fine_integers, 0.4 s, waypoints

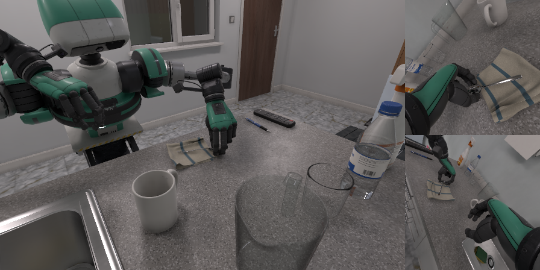R 408 -90 1059, 16 13 -98, 77 60 20, 26, tips 15 26 124, 24 67 126, 6 67 125, -10 41 66, -21 39 59. L 505 211 926, 0 0 -100, -94 33 0, 24, tips 15 -27 125, 24 -65 125, 6 -66 125, -10 -40 66, -21 -39 60. Camera 944 -139 1282, -72 50 -49, 58 82 -2
40823,-8996,105903,13354,27304,2810,2598,1488,2625,12397,2417,6703,12563,617,6744,12540,-978,4051,6601,-2122,3927,5930,50478,21059,92607,18166,-25615,-61,2359,1534,-2695,12457,2354,-6536,12534,610,-6573,12523,-966,-4027,6587,-2122,-3910,5956

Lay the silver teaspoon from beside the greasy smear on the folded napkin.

40828,-8993,105904,13355,27303,2810,2562,1499,2607,12400,2414,6707,12562,615,6746,12537,-990,4061,6533,-2099,3920,5935,50476,20967,92471,18162,-25614,-71,1690,1534,-2595,12457,2357,-5719,12540,609,-5748,12529,-967,-4027,6596,-2100,-3913,5964
